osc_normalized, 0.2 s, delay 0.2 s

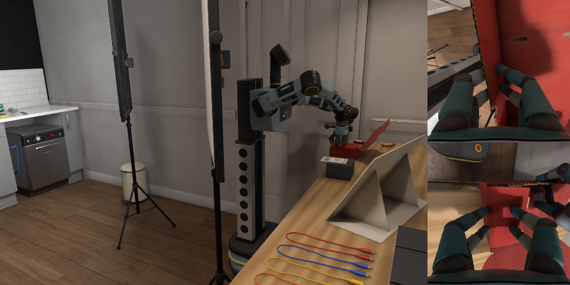R 412 72 902, -2 34 -94, -7 94 34, 35, tips 19 -24 131, 19 27 131, -19 27 131, -19 -25 131. L 349 206 855, -34 1 -94, 94 -7 -34, 0, tips 19 2 130, 19 -10 131, -19 -6 130, -19 7 130. Base. Camera 742 -1769 1392, -52 82 -25, 85 53 -4

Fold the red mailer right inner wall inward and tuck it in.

[0.001, -0.002, 0.011, 0.000, 0.000, 0.000, 0.69, 0.000, 0.000, 0.000, 0.000, 0.000, 0.000, 0.000, 0.000, 0.000, 0.000, 0.000, 0.000, 0.032, 0.002, 0.116, 0.000, 0.000, 0.000, 1.00, 0.001, 0.057, 0.020, 0.000, -0.136, 0.076, -0.003, -0.105, 0.054, -0.003, 0.095, 0.042, 0.000, 0.000, 0.000]
